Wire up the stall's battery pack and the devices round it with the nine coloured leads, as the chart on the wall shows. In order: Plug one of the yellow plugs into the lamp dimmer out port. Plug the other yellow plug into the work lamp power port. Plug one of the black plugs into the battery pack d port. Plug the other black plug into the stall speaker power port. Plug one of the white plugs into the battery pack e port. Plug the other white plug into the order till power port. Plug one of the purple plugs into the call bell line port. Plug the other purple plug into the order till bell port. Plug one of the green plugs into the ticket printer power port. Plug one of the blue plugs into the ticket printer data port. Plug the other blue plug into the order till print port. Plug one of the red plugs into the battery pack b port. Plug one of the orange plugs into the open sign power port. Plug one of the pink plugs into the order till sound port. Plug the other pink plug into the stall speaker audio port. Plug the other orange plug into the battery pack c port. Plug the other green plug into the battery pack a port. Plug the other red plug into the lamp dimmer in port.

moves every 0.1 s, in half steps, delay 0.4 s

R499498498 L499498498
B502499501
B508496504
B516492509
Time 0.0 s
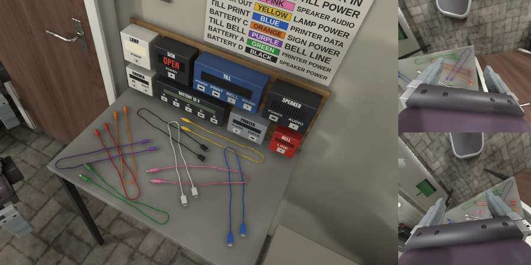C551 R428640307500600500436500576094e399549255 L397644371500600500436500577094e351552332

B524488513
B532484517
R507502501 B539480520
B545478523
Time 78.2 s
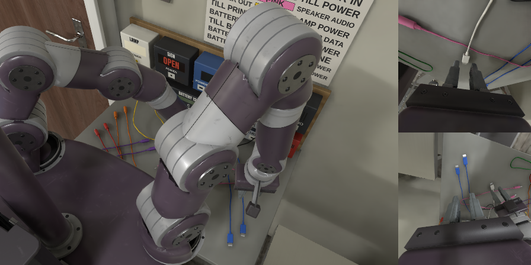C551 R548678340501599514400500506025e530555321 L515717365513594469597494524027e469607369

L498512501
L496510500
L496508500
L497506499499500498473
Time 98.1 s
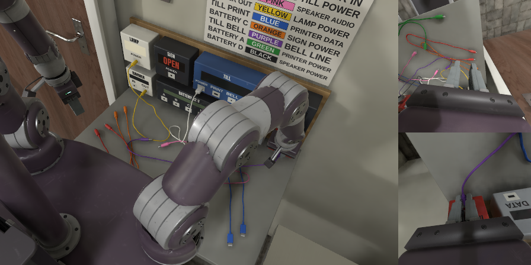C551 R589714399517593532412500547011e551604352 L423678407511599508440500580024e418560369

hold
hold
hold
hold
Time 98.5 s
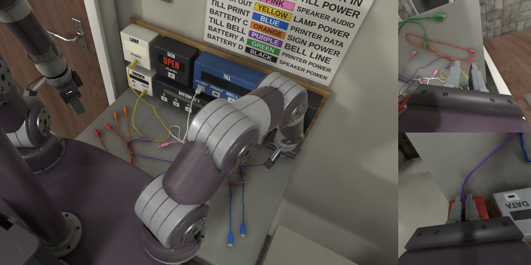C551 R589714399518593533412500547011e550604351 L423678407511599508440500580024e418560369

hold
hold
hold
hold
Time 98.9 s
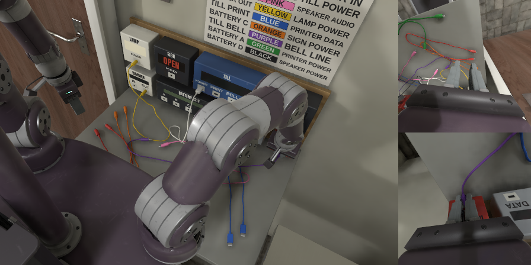C551 R589714399518593533412500547011e550604351 L423678407511599508440500580024e418560369

hold
hold
hold
hold
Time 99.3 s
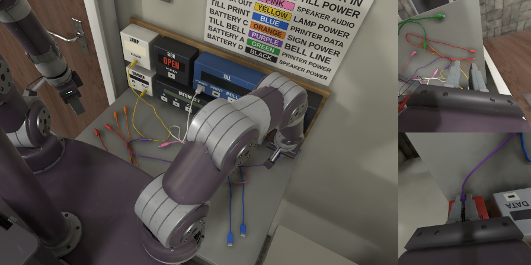C551 R589714399518593533412500547011e550604351 L423678407511599508440500580024e418560369

hold
hold
hold
hold
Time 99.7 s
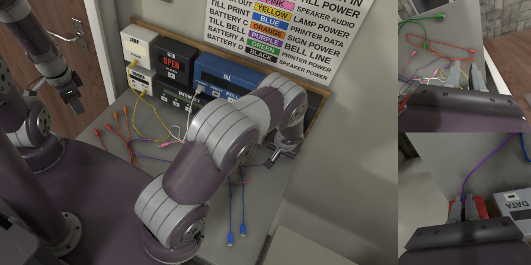C551 R589714399518593533412500547011e550604351 L423678407511599508440500580024e418560369

hold
hold
hold
hold
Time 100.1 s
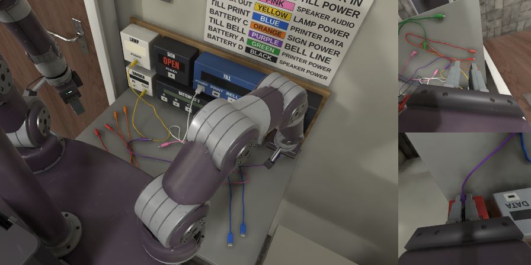C551 R589714399518593533412500547011e550604351 L423678407511599508440500580024e418560369

hold
hold
hold
hold
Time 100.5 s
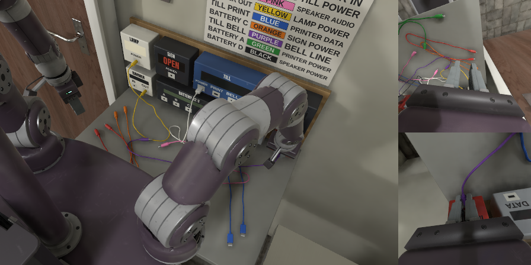C551 R589714399518593533412500547011e550604351 L423678407511599508440500580024e418560369

hold
hold
hold
hold
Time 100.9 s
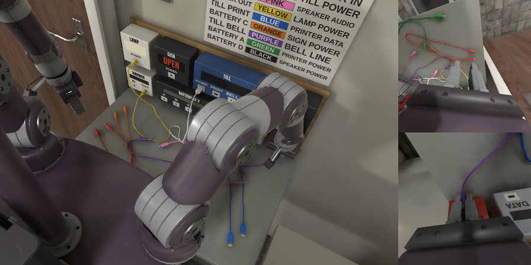C551 R589714399518593533412500547011e550604351 L423678407511599508440500580024e418560369

hold
hold
R499498498500500500514 L513510500501512506500
R499498498500500500511 L529524504502526513500
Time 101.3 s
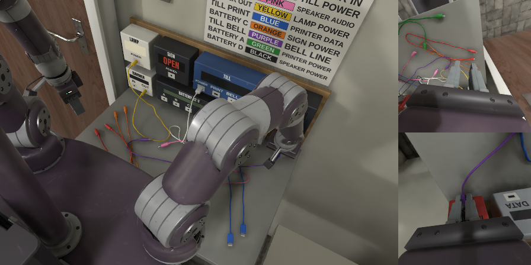C551 R589714399518593533412500547011e550604351 L423678407511599508440500580024e418560369

L545536509509536513500
R498496496 L557544516520542512500
R492478484e498498496 L568548520530540501500e549530554
R482462469 L577548519534534487503e545542545
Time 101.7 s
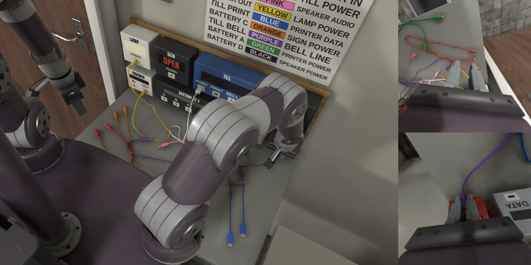C551 R589714399518593533412500547022e550604351 L426680408507599508448497586024e420561373

R469458442 L586550515520526477500e543550554
R456462421498496501500 L586554511498522474495
R449462421495490503500 L587558508485520474500
R443460423491484504500 L586560506480518474500
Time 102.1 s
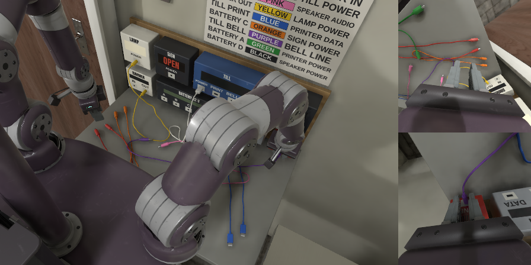C551 R587710396518593533412500547022e548600348 L440691413509597524474479594027e430567384

R440458425487482506500 L576562504478518479500
R438456421487480506500 L561564501481516485500
R438454421487478506500 L536556500488510490500
R437454420487478506505 L513544500
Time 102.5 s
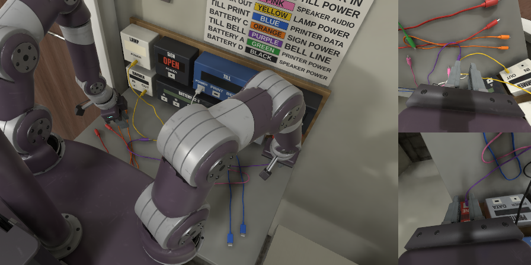C551 R577702379515594532409501541022e539590336 L459704415529595514486490598022e440580401

R438454421487478505500 L502526499
R440454421487480505497 L499510498
R441454422487480505500 L498502501
R443456428487480505500 L498502501
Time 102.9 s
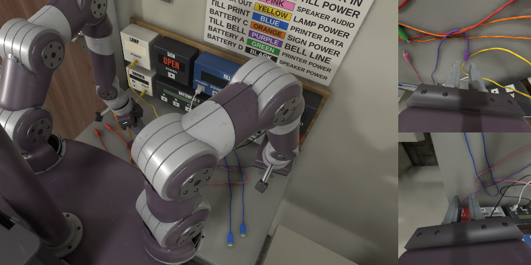C551 R565692363508596526404501527027e532576327 L468716416536593502493500600022e445593410

R451464438488484504500
R464474451490488503500 L499498498
R478486471
R492496488496496502500
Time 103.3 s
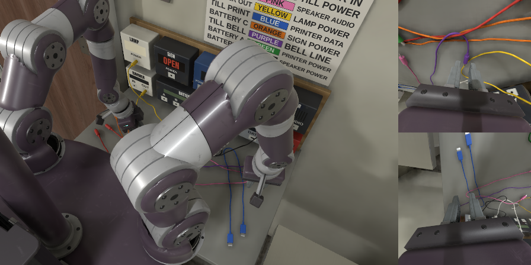C551 R552681347503598518401501512024e523564318 L468718416536593503493500600022e446595411

hold
hold
hold
hold
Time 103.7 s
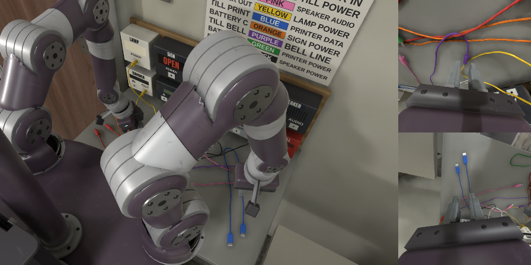C551 R548678340501599514400500506024e518560314 L468718416536593503493500600022e446595411

L497498499
L496498500
R499498498
hold
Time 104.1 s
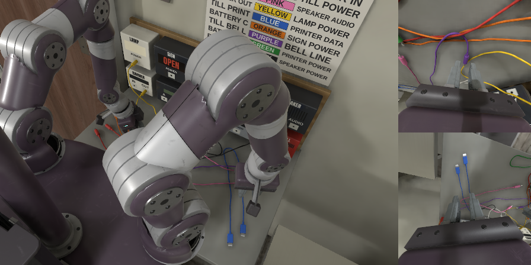C551 R548678340501599514400500506024e519560315 L468718416536593503493500600022e446595411

hold
hold
hold
hold
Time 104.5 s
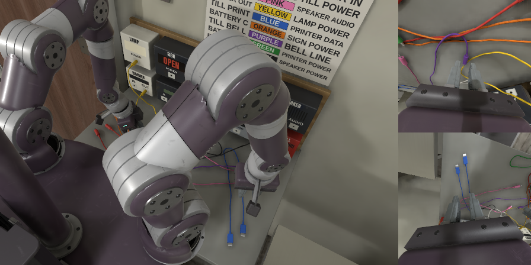C551 R548678340501599514400500506024e519560315 L468718416536593503493500600022e445595411

hold
hold
hold
hold
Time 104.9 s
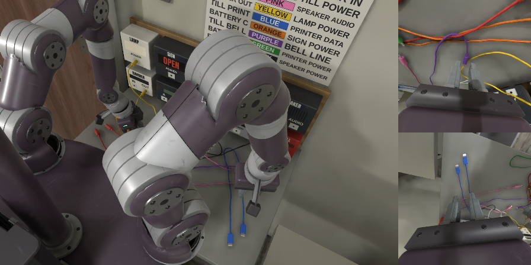C551 R548678340501599514400500506024e519560315 L468718416536593503493500600022e445595411

hold
hold
hold
hold
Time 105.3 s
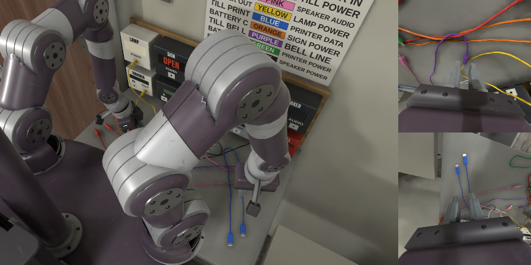C551 R548678340501599514400500506024e519560315 L468718416536593503493500600022e445595411

hold
hold
hold
hold
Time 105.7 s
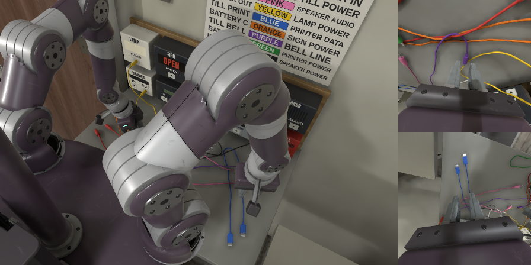C551 R548678340501599514400500506024e519560315 L468718416536593503493500600022e445595411

hold
hold
hold
hold
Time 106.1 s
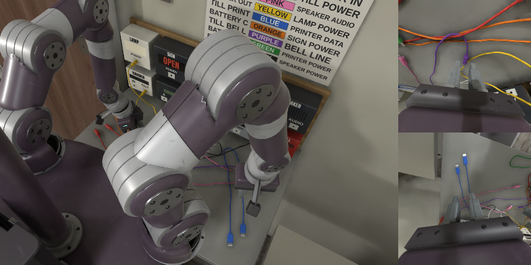C551 R548678340501599514400500506024e519560315 L468718416536593503493500600022e445595411

hold
hold
hold
hold
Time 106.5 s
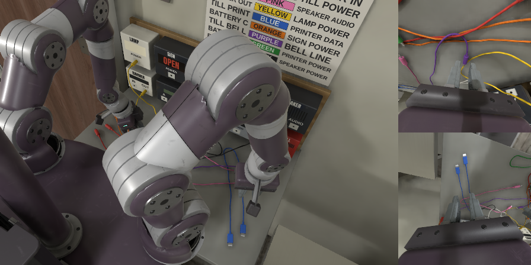C551 R548678340501599514400500506024e519560315 L468718416536593503493500600022e445595411

hold
hold
hold
hold
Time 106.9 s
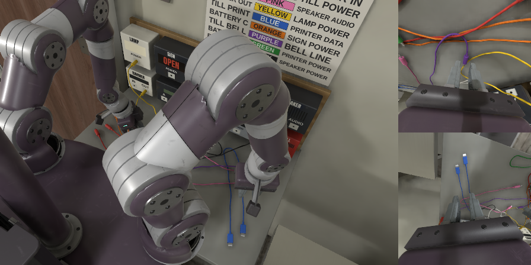C551 R548678340501599514400500506024e519560315 L468718416536593503493500600022e445595411

hold
L502510499499498498497
L503522501
L502522499499498498500
L500514500
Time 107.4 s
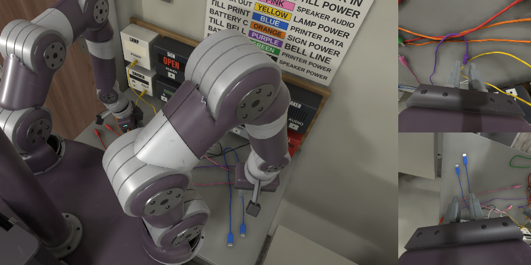C551 R548678340501599514400500506024e519560315 L468718416536593503493500600022e445595411

L499512498
L500510500
L499508498
L497506499502500499481
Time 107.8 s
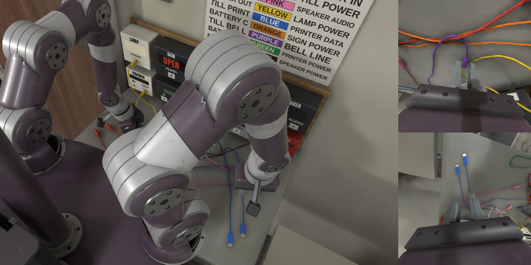C551 R548678340501599514400500506024e519560314 L469722416537593502492501600019e446600413

L497504499
hold
L500502500
hold
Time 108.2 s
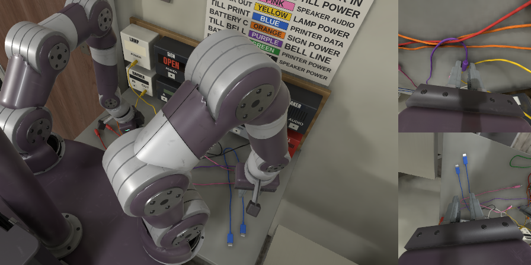C551 R548678340501599514400500506024e519560315 L469725416537593503492500600014e446602413

hold
L499472498
L504440498
L519418497498492501500
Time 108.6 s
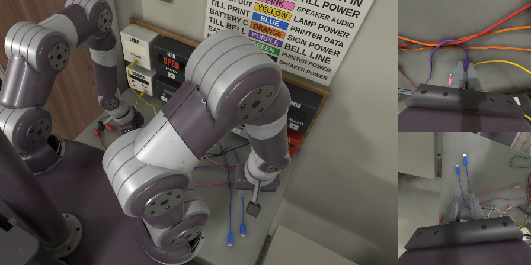C551 R548678340501599514400500506024e519560315 L468725416538593503492500600011e446602413

L538406496498484501500
L559408493500476500500
L575418489500470500500
L583424487499466498500
